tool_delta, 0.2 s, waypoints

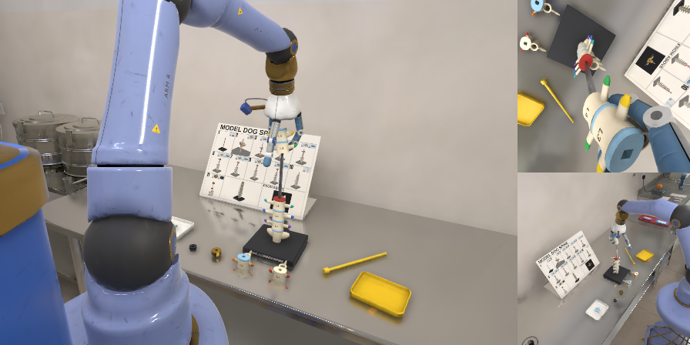R 72 223 797, 10 97 21, 40 -23 89, 77, tips 0 -109 130, 14 6 149, -11 11 147. Base. Camera 525, 1 35 94, 100 -4 0

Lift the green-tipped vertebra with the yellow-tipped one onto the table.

R499500499511500500485i480497490m512497495 B500500500
